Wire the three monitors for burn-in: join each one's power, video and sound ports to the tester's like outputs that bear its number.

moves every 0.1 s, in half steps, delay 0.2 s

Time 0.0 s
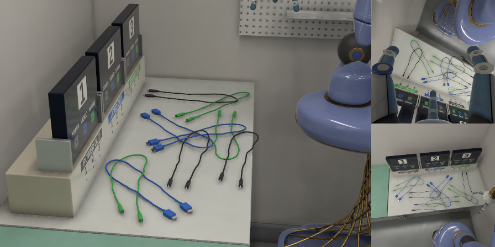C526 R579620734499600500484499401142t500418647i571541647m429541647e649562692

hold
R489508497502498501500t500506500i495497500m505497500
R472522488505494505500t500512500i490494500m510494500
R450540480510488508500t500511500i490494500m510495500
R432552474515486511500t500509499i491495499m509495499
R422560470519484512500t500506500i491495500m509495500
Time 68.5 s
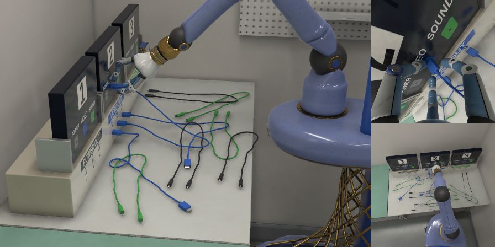C526 R451672680423564509563577492039t500475645i525513647m475514647e560580660

Rt500493502
Rt500492502
hold
R498498500t500498502i496499500m503499500
R504490501t500500501i494497498m505498498
R514480499t500509497i484491493m515491494
R534470498t500519491i475486486m524486487
R552466495t500518492i480488489m520488489
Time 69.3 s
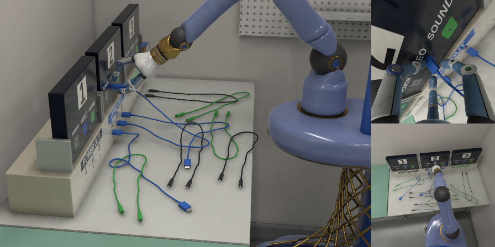C526 R451672680423564509563577492036t500474646i522513647m477514646e561580660

R569464489t500492504i512507506m490506506
R578462489t500485507
R582462488
R580462490m494504502
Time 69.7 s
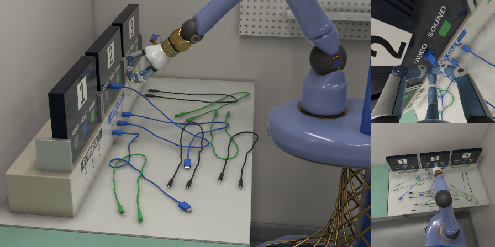C526 R464664678423563509563578492012t500483643i511506642m488506643e575571659

R568468491501500498500
R552476493
R530488497
hold
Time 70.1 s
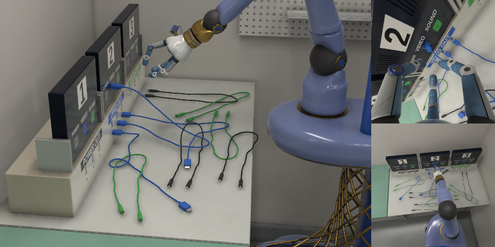C526 R478657676423563509563578492033t500475647i521512647m479512647e588566659

hold
hold
B501501500
B507505500
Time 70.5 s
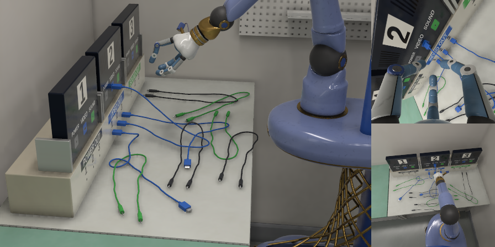C526 R482655676424564510563577492034t500475647i522513647m479512647e592564659

B516513500
B523519501
B525521501
B520516500
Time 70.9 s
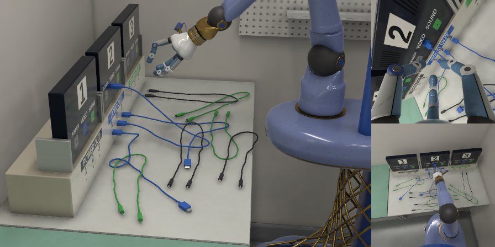C526 R478655674423564509563577492034t500475647i522513647m479513647e589564657

B510508500
hold
hold
hold
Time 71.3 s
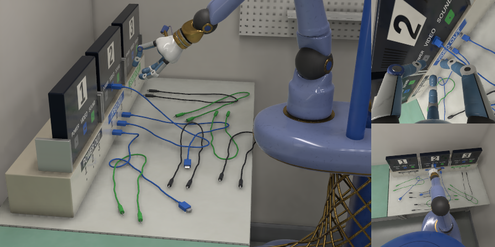C526 R469656668424564510564577493034t500475647i522513647m479513647e580564651

hold
hold
Rm499500500
Rt500492503i507504503m493504503
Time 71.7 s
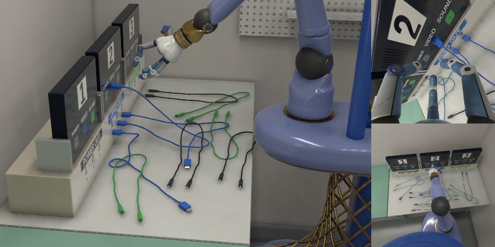C526 R469655668424564509563577493034t500475647i522513647m479513647e580564651

Rt500474505i523513505m477513505
Rt500456503i539522503m461522503
Rt500457498i541523497m459523497
Rt500469495i528516495m472516495
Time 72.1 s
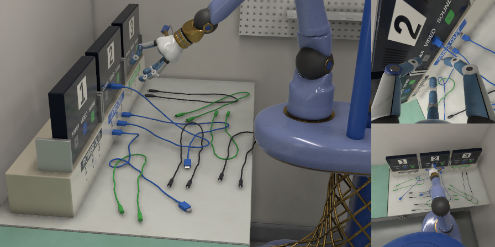C526 R469655668424564509563577493084t500449652i543525652m457525652e580564651

Ri514508495m486508495
Rt500494498
hold
Rt500505500i498499500m502499500
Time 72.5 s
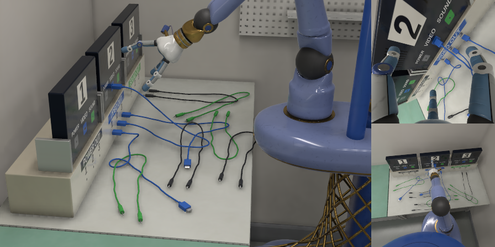C526 R469655668424564509563577493142t500418647i570540647m430540647e580564651

R500502494494504500500t500513500i493496500m507496500
R501504485485510498500i490494500m510495500
R501508477478516495500t500509499i490495499m509495499
R501510471474520494500t500506499i491495499m509495499
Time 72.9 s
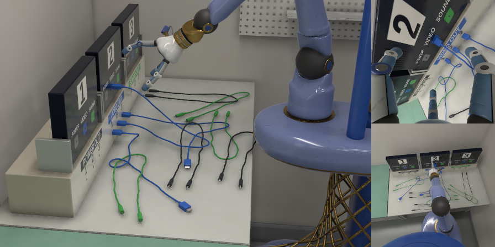C526 R470656667424564509563576489133t500428647i566537647m434537647e580564651

R500510467471522493500i490495500m510495500
R500510467469524493500t500504500i489494500m511494500
R499510469469524493500t500506500i489494500m511494500
R498510467471524493500t500508500i490494500m510494500
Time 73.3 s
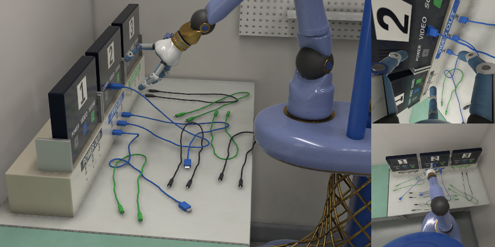C526 R470658661428569507563569464109t500436646i553531646m447531647e579565651

R501510469471524493500t500508500i489494499m510494500
R502512467471524493500t500508500i490494495m510494495
R501512469471526493500t500508500i490494491m510494492
R500512467473526492500t500509500i489494488m510494488
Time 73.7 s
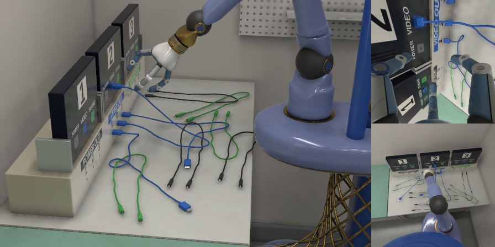C526 R470660654433574504557555439083t500445646i540523646m459524646e577565650

R500512467473526492500t500510497i490494491m511494490
R500512467473526492500t500512492i490494495m510494494
R500512467475526490500t500512489i491494498m509494498
R500510467475526490500t500512489i495497499m505497499
